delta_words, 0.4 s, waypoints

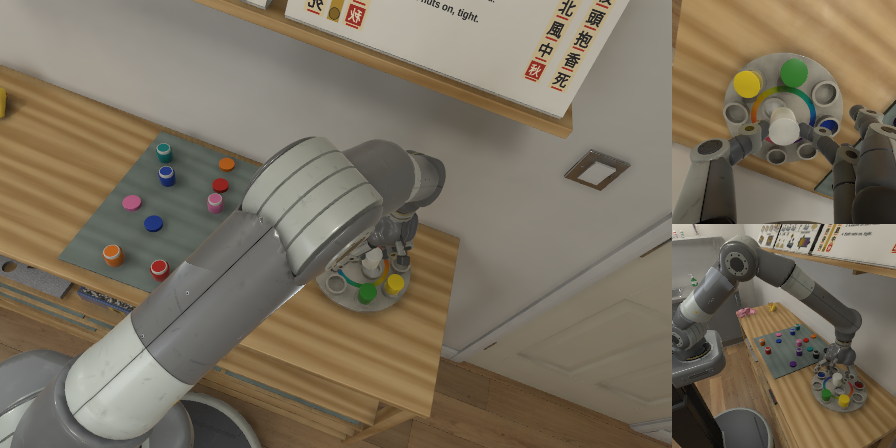R 245 809 465, 0 100 0, -99 0 -12, 33, tips 0 -30 175, 30 94 176, 0 27 178, -30 95 176. Base. Camera 926, 16 82 54, 98 -19 0

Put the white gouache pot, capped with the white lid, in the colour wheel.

R right 18 down 28 away 5 tipaway 0 close 15t500510497i500501500m500483495r500501500 B500500500
